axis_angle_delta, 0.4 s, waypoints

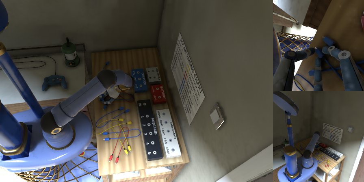R 301 293 801, -70 5 -71, 71 -4 -70, 23, tips 0 -19 145, 18 9 147, -18 9 147. Base. Camera 350 -536 2098, 12 55 -83, 99 -15 4

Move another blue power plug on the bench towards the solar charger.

position: 0.0 0.0 -0.4; gripper: 1.1; thumb: 0.0 0.5 0.1; index: -0.5 -0.1 0.0; middle: 0.6 -0.2 0.0
base: 0.0 0.0 0.0
